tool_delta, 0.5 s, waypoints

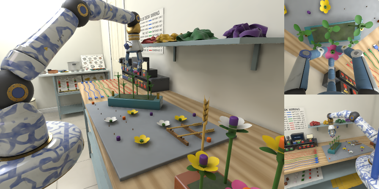R -35 113 893, 3 100 -7, -60 8 80, 31, tips 0 -21 146, 20 10 147, -23 12 146. Base. Camera 323, -1 28 96, 100 3 0

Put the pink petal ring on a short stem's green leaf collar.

R492502530500499500486t500503499i492497497m506498498 B500500500
